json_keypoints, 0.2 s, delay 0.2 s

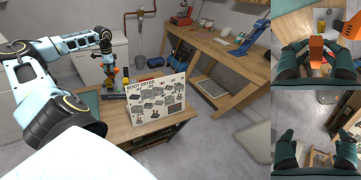R 381 -260 383, 0 0 -100, 0 100 0, 112, tips 19 -66 131, 19 66 131, -19 66 131, -19 -66 131. L 383 510 280, -1 0 -100, 72 70 -1, 30, tips 19 24 130, 19 -23 131, -19 -23 130, -19 23 131. Base. Head 42 48. Camera 110 54 673, 50 45 -74, 67 -74 0
{"right": {"points": [381.0, -260.2, 503.0, 380.9, -325.9, 382.9, 381.1, -194.2, 383.1], "thumb": [18.6, -65.8, 131.2], "index": [18.6, 65.7, 131.2], "middle": [-18.6, 65.7, 131.2], "ring": [-18.6, -65.7, 131.2]}, "left": {"points": [383.9, 510.5, 400.0, 400.9, 527.4, 279.8, 365.2, 492.7, 280.2], "thumb": [18.7, 23.5, 130.5], "index": [18.6, -22.5, 130.7], "middle": [-18.6, -23.0, 130.5], "ring": [-18.6, 23.0, 130.9]}, "base": [0.0, 0.0, 0.000], "head": [0.734, 0.839]}

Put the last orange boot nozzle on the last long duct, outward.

{"right": {"points": [381.9, -259.5, 502.9, 381.8, -325.2, 382.8, 381.9, -193.5, 382.9]}, "left": {"points": [460.8, 515.2, 402.9, 473.9, 527.1, 283.0, 449.3, 502.3, 282.9], "thumb": [18.7, 14.4, 128.0], "index": [18.6, -8.4, 126.6], "middle": [-18.6, -8.8, 125.9], "ring": [-18.6, 7.0, 124.9]}, "base": [0.1, -0.1, 0.000]}
